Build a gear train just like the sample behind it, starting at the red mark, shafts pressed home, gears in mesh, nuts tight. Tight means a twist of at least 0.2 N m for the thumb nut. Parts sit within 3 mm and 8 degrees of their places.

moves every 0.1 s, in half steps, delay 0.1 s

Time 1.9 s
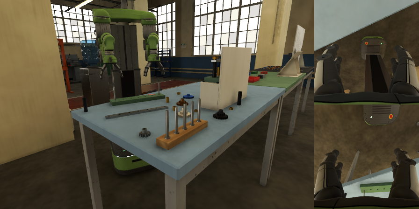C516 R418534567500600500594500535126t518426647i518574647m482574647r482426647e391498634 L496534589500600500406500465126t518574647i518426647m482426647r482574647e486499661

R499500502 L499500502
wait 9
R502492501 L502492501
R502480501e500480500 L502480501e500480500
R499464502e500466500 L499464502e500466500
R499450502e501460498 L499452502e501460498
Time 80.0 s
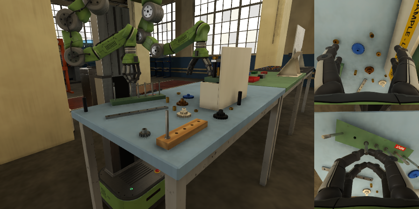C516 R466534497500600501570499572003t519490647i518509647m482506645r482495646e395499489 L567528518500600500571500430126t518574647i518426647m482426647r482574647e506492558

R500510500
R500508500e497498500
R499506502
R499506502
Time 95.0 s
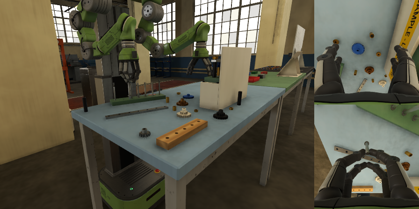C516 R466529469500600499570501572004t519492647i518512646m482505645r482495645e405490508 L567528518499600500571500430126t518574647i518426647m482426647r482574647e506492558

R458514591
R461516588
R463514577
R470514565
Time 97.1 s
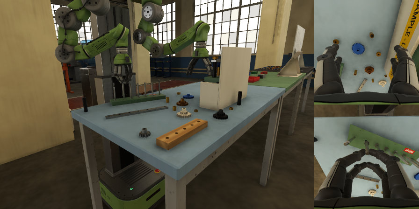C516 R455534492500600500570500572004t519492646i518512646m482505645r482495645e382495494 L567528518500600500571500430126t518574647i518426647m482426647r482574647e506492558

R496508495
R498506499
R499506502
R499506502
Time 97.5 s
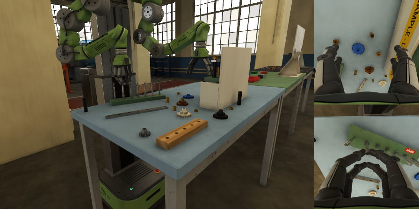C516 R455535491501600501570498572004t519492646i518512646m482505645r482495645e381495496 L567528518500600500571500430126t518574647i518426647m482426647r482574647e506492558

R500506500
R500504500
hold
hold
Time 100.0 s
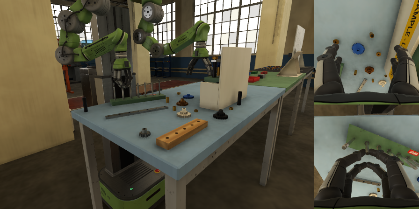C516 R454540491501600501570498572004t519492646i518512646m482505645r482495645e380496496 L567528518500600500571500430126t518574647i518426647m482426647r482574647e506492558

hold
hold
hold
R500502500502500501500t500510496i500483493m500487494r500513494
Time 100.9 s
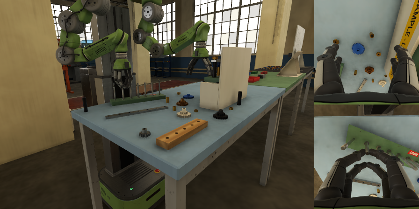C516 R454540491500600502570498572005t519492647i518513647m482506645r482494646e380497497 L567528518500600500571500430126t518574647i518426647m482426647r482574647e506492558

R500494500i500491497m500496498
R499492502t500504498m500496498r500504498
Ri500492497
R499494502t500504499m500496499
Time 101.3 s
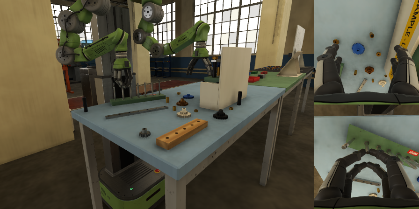C516 R454539491501600502570498572005t519492647i518513647m482506645r482494646e380496497 L567528518500600500571500430126t518574647i518426647m482426647r482574647e506492558

hold
hold
Rr500503499
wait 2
Rt500502499i500496498m500498499r500502499 L507498508
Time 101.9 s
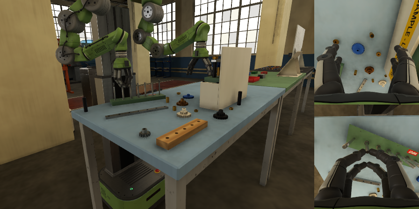C516 R455538491500600502570498572005t519492647i518513647m482506646r482493646e380496497 L567528518500600500571500430126t518574647i518426647m482426647r482574647e506492558

R497496500t500499500i500499500m500501500r500501500 L515498516
R499486502i500501500r500499500 L521498523e503490502
R502474501497500500500t500498500i500501500m500502500r500498500 L521498525
R512468494496500502500t500498500i500502500m500502500r500497500 L521498525
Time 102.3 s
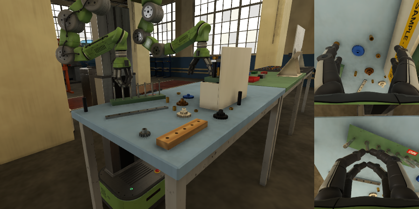C516 R455535491500600501570499572008t519490647i518514647m482508646r482492646e381494496 L571528522499600500571500430126t518574647i518426647m482426647r482574647e507490558

R527468483t500493500i500506500m500507500r500494500 L519500524
R551480471t500492499i500507499m500509500r500491500 L522500524
R571496460t500499499i500499499m500503500r500497500 L522500524
R580504455t500497499i500503499m500506500r500494500 L524498525
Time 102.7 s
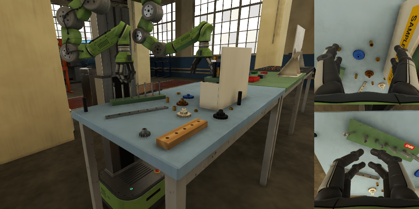C516 R462531486499600501570500572020t519484647i518519647m482514646r482486646e394494500 L575528526499600500571500430126t518574647i518426647m482426647r482574647e509490558

R584506453498500499500t500494500i500506500m500508501r500492501 L524498525
R583506452t500492500i500506500 L522498524
R583506452i500503500r500494500 L522498524
R582506453m500503500r500497500 L521498523
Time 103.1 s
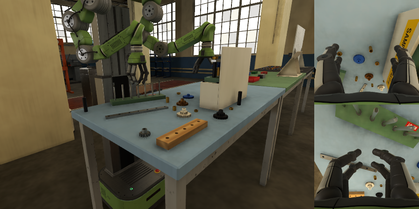C516 R481533476499600501570500572029t519478647i518523647m482521647r482479647e415496497 L580528532499600500571500430126t518574647i518426647m482426647r482574647e512489558

R580506455 L519498524
R582506453 L519498524501498498500
R583506452 L517498520
R583506452 L509498512
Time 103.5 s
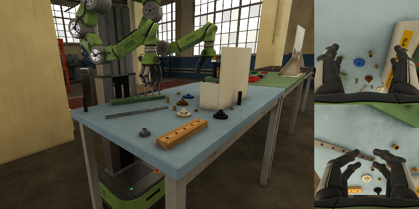C516 R498534466499600501570500572030t519477647i518523646m482523647r482477647e434498491 L585528537500600500572500431126t518574647i518426647m482426647r482574647e515489558

R583506454
R583504454 L497498500
R583504454 Le496488502
R583506454
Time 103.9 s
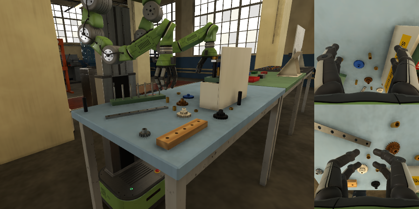C516 R517536456498600501570501572030t519477647i518523646m482523647r482477647e452497483 L586528537500600500572500431126t518574647i518426647m482426647r482574647e514488558

R582510456
R578524461
R574540467
R565556476
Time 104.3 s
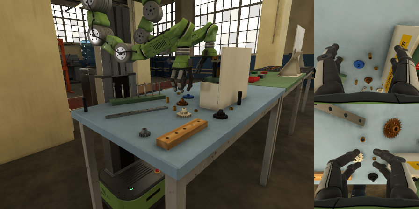C516 R534540447498600501570501572030t519477647i518523646m482523647r482477647e468496476 L586528537500600500572500431126t518574647i518426647m482426647r482574647e514487558

R556562481
R545560486
R537552490
R526538495
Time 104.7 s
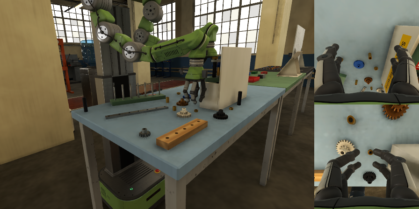C516 R547554442498600501570501572030t519477647i518523646m482523647r482477647e476494472 L586528537500600500572500431126t518574647i518426647m482426647r482574647e514487558

R518526496
R508514499
hold
hold
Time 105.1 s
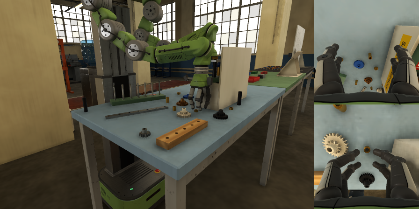C516 R549558441499600500570500572030t519477647i518523646m482523647r482477647e478494472 L586528538500600500572500431126t518574647i518426647m482426647r482574647e514487558

hold
hold
L497498500
R496498499 L496496499
hold
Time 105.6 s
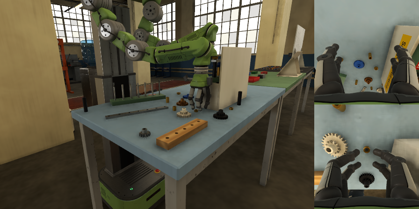C516 R549558441500600500570500572030t519477647i518523646m482523647r482477647e478494472 L585528537500600500572500431126t518574647i518426647m482426647r482574647e514487558

hold
hold
R497506500
R499512502
R500514500
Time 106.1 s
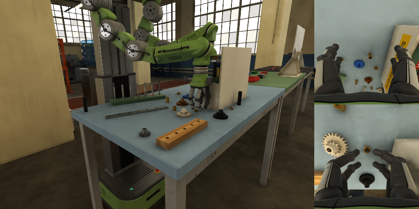C516 R549559441499600500570500572030t519477647i518523646m482523647r482477647e478494472 L585528537500600500572500431126t518574647i518426647m482426647r482574647e514487558

R500512500
R498512499
R498510499
R497506500
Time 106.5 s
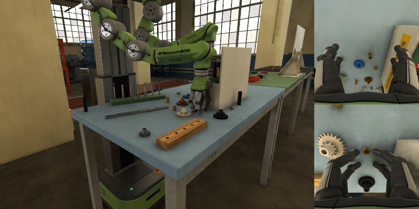C516 R550562441499600500570500572030t519477647i518523646m482523647r482477647e479494471 L585528537500600500572500431126t518574647i518426647m482426647r482574647e514487558

hold
hold
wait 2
R494502501t500503500i500498500m500498500r500503500
Rt500505500i500496500m500495500r500505500
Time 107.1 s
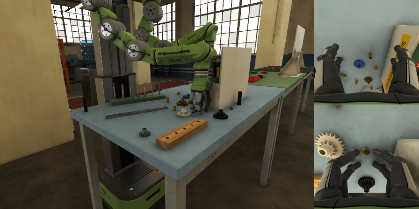C516 R550562441500600500570500572028t519478647i518522646m482522646r482478647e479494471 L585528537500600500572500431126t518574647i518426647m482426647r482574647e514487558

Ri500496500
Rt500505500i500496500m500495500r500505500
Rt500505500i500496500m500495500r500505500
Ri500496500r500505500
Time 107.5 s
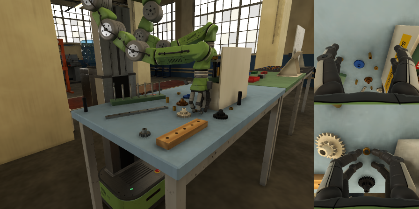C516 R550562441500600500570500572019t519484647i518518646m482517646r482483646e479494471 L585528537500600500572500431126t518574647i518426647m482426647r482574647e514487558

Ri500496500m500497500
Rt500504498i500495498m500495498r500505498
Rt500508497i500489496m500489496r500511496
R497500500t500511496i500485494m500486494r500514494
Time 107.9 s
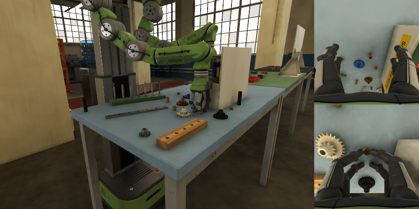C516 R550562441500600500570500572013t519486646i518515646m482511645r482489645e479494471 L585528537500600500572500431126t518574647i518426647m482426647r482574647e514487558

Rt500510496
Ri500487495m500494497r500506497
Rt500507497i500489496m500497499r500503499
Rt500506498i500491497m500499500r500501500
Rt500505498i500492497m500500501r500500501
R497496500t500504498i500493498r500499500
R497494500i500494498m500501500r500499500
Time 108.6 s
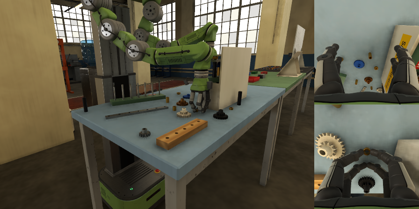C516 R550562441500600500570500572012t519487646i518515646m482507644r482493644e479494471 L585528537500600500572500431126t518574647i518426647m482426647r482574647e514487558

R497488500t500503499i500496499m500502500r500498500
R497482500
R497478500t500504499i500493498m500499500r500501500
R498478499t500506498i500492497m500498499r500502499
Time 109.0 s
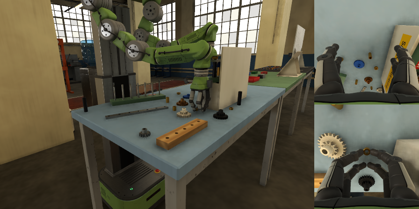C516 R550559441500600500570500572013t519486646i518516646m482509644r482491644e478494472 L585528537500600500572500431126t518574647i518426647m482426647r482574647e514487558

R497486500i500491497m500497499r500503499
hold
R497498500i500493498m500499500r500501500
Rt500505498i500494498m500500501r500500501
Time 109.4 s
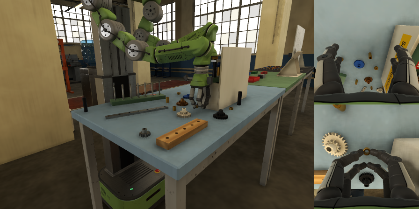C516 R550557441500600500570500572012t519487646i518515646m482507644r482493644e478494472 L585528537500600500572500431126t518574647i518426647m482426647r482574647e514487558

Rt500504499m500501501r500499501
Ri500495499m500502501r500498501
R497496500t500502499i500497499m500503501r500497501
R494486501t500502499m500504501r500496501
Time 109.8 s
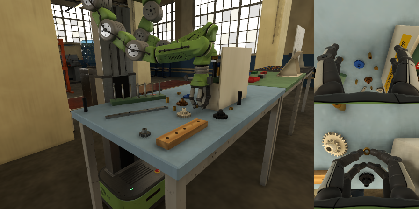C516 R550557441500600500570500572013t519487646i518516646m482508645r482492645e478494472 L585528537500600500572500431126t518574647i518426647m482426647r482574647e514487558

R491472506i500498499
R487456511r500497501
R484444518500498500500t500503499i500496499m500499500r500501500
R475442531500486500500t500504499i500493498m500497499r500503499
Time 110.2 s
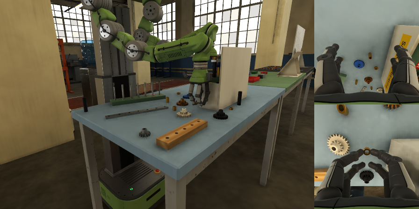C516 R548549443500600500569500572014t519486646i518516646m482512645r482488646e476494473 L585528537500600500572500431126t518574647i518426647m482426647r482574647e514487558

R468442544500474500500t500505498i500492497m500496498r500505498
R461442553502466501500i500493498m500497499
R456442560502464501500t500504499i500495498m500499500r500501500
R455450561500464503500t500503499m500501501r500498501
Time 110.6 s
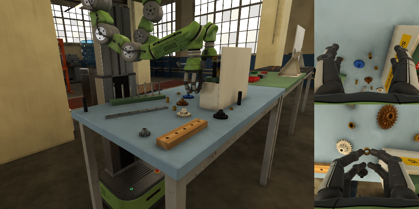C516 R540536454501600500552499586013t519487646i518515646m482508644r482492644e469495479 L585528537500600500572500431126t518574647i518426647m482426647r482574647e514487558

R454462566500464503500i500496499m500502501
R450476568500462503500t500503499i500497499m500503501r500497501
R448488568502462501500t500502500
R445494569502464501500i500498500m500503501r500497501
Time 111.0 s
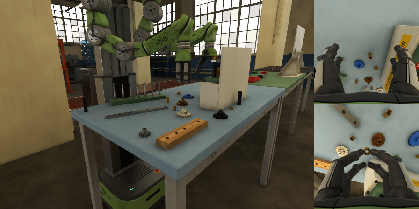C516 R532530466501600500530500595013t519486647i518516646m482510645r482490645e459494486 L585528537500600500572500431126t518574647i518426647m482426647r482574647e514487558

R446496570500464503500
R446498570500464503500t500502499
R447500573502462501500t500501499i500498499
R448500571502462501500m500501500r500499500
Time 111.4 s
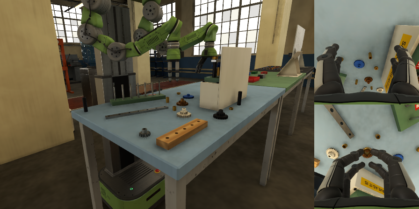C516 R519530483501600500500500600014t519486647i518517647m482512646r482488646e446494491 L585528537500600500572500431126t518574647i518426647m482426647r482574647e514487558

R446498570500462503500
R446500570500464503500
R448500571502464501500t500502499i500496499m500499500r500501500
R450500568502464501500t500504499i500495498m500497499r500503499
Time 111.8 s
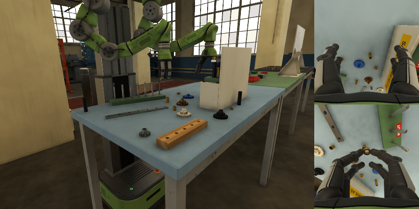C516 R510529496501600499476501597014t519486647i518516647m482513646r482487646e436494493 L585528537500600500572500431126t518574647i518426647m482426647r482574647e514487558

R454502566502468501500i500494498m500496499r500504499
R459506562502480501500
R466506557i500495499m500499500r500501500
R476506547t500503499i500496499m500501500r500499500
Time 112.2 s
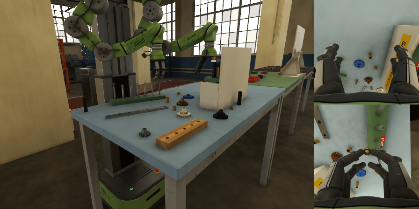C516 R501530510501600500458501591013t519487647i518516646m482510645r482491645e430495493 L585528537500600500572500431126t518574647i518426647m482426647r482574647e514487558

R482506534t500502499i500497499
R490502517i500498499m500502500r500498500
Rm500502501r500498501
Rt500501500m500502501r500498501
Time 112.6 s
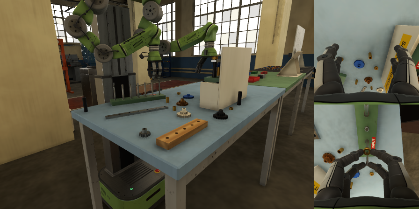C516 R498531516500600500459500591014t519487647i518516646m482511645r482489645e429496493 L585528537500600500572500431126t518574647i518426647m482426647r482574647e514487558

hold
hold
R499504502t500502499
R502510501i500498500
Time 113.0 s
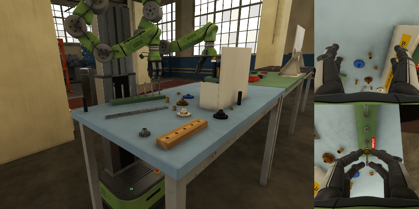C516 R498531516500600500459500591014t519486647i518516646m482512646r482488646e429496493 L585528537500600500572500431126t518574647i518426647m482426647r482574647e514487558

R500512500m500501500r500499500
R498510499t500501500e496500499
R497510500
R497508500i500498499
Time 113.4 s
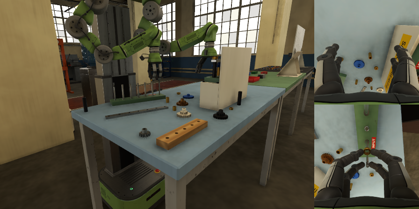C516 R498534516500600500459500591014t519486647i518516647m482513646r482487646e429497493 L585527537500600500572500431126t518574647i518426647m482426647r482574647e514487558

R497504500
R497502500
hold
hold
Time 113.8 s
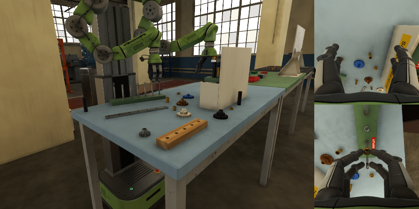C516 R498535516500600500459500591014t519486647i518516647m482513646r482487646e429497493 L585528537500600500572500431126t518574647i518426647m482426647r482574647e514487558

hold
R498502499
R498504499
R499506502
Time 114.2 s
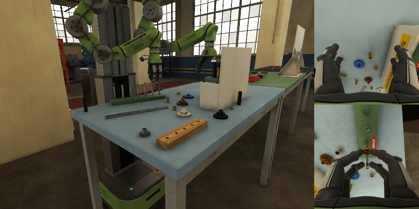C516 R498535516500600500459500591014t519486647i518516646m482513646r482487646e429498493 L585528537500600500572500431126t518574647i518426647m482426647r482574647e514487558

R499508502
R497508500
R497508500
R497516500t500501499
